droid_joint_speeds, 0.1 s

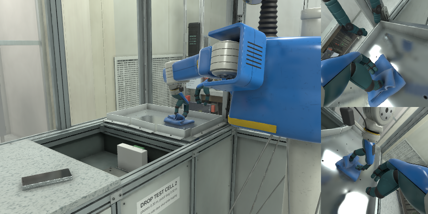R joints 9 20 2 139 9 -109 23, 466 -265 118, 5 -1 -100, 98 -21 5, 30, tips 15 24 124, 21 70 125, 4 69 125. L joints 84 -5 -76 34 100 -66 -50, 564 -198 37, 4 27 -96, 16 95 28, 31, tips 15 -23 124, 21 -69 125, 4 -70 125. Torso joints 567. Base. Camera -297 1019 418, 62 -75 -21, -77 -63 -1

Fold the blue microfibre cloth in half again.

[-0.01, 0.00, 0.01, 0.00, 0.01, 0.00, 0.00, 0.68, 0.000, 0.000, 0.000, 0.000, 0.000, 0.000, 0.000, 0.000, 0.000, 0.12, 0.48, 0.06, 0.71, 0.18, 0.07, 0.29, 0.68, 0.000, 0.000, 0.000, 0.000, 0.000, 0.000, 0.000, 0.000, 0.000, -0.001, 0.000, 0.000, 0.00]
